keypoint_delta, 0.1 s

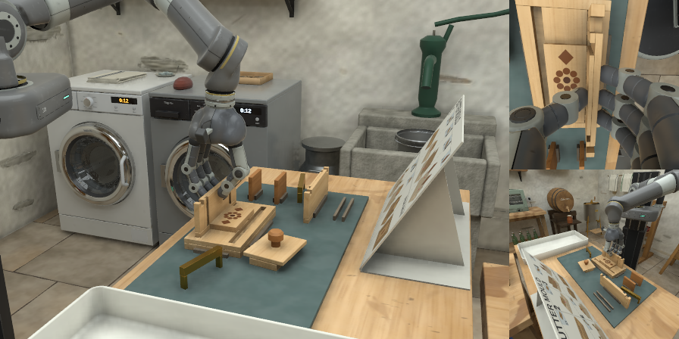R -84 396 1055, -8 100 3, -94 -8 34, 6, tips 0 -17 175, 30 12 178, 0 12 178, -30 12 178. Base. Camera 502, 0 32 95, 100 1 0

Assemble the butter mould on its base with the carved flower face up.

R500503499495500503507501498t500517492i500492497m500492497r500491497 B500500500
